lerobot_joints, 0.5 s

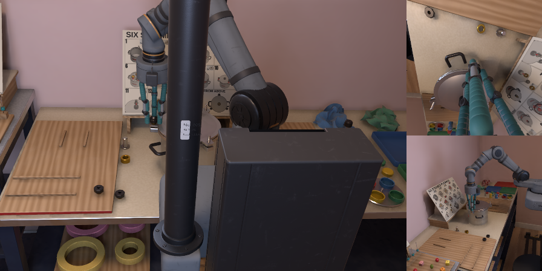R joints 8 -42 40 90 -16 57 -126, 561 206 182, 1 -1 -100, 57 82 0, 29. Torso joints 809. Base. Camera -600 219 864, 83 -12 -54, -11 -99 7
{"j1.pos": 8.3, "j2.pos": -42.3, "j3.pos": 40.3, "j4.pos": 90.3, "j5.pos": -16.1, "j6.pos": 57.4, "j7.pos": -125.8, "grip.pos": 22, "t1.pos": 809.3, "forward.pos": 0.0, "left.pos": 0.0, "turn_left.pos": 0.0}

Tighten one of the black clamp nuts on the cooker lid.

{"j1.pos": 8.2, "j2.pos": -42.2, "j3.pos": 40.4, "j4.pos": 90.3, "j5.pos": -16.1, "j6.pos": 57.5, "j7.pos": -125.5, "grip.pos": 33, "t1.pos": 809.3, "forward.pos": 0.0, "left.pos": 0.2, "turn_left.pos": 0.0}
